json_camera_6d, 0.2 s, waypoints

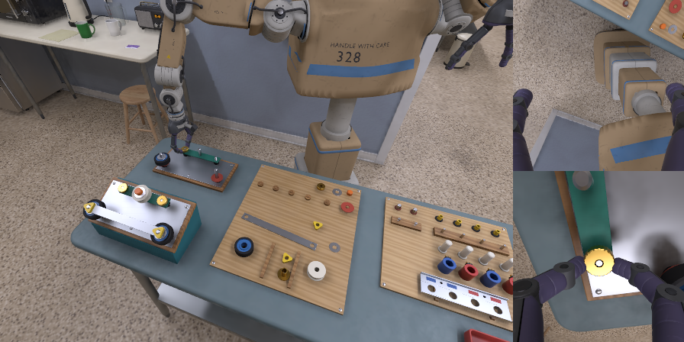R -289 -93 1106, -1 70 71, -53 60 -60, 21, tips 0 -19 145, 0 19 146. L 573 -279 717, 0 70 71, -99 8 -8, 126, tips 0 75 146, 0 -74 147. Base. Camera 1653, 0 -70 -71
{"right": {"position": [-0.289, -0.093, 1.106], "rotation": [0.850, 0.380, -0.365, -0.527, 0.601, -0.602], "gripper": 0.021, "thumb": [0.000, -0.019, 0.145], "index": [0.000, 0.019, 0.146]}, "left": {"position": [0.573, -0.279, 0.717], "rotation": [0.115, 0.708, -0.697, -0.993, 0.080, -0.082], "gripper": 0.126, "thumb": [0.000, 0.075, 0.146], "index": [0.000, -0.074, 0.147]}, "base": [0.000, 0.000, 0.000]}

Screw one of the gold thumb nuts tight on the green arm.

{"right": {"position": [-0.286, -0.092, 1.104], "rotation": [0.807, 0.420, -0.416, -0.591, 0.575, -0.566], "gripper": 0.006, "thumb": [0.000, 0.009, 0.131], "index": [0.000, -0.021, 0.122]}, "left": {"position": [0.573, -0.279, 0.717], "rotation": [0.115, 0.707, -0.698, -0.993, 0.080, -0.082], "gripper": 0.126, "thumb": [0.000, 0.075, 0.146], "index": [0.000, -0.074, 0.147]}, "base": [0.000, 0.000, 0.000]}
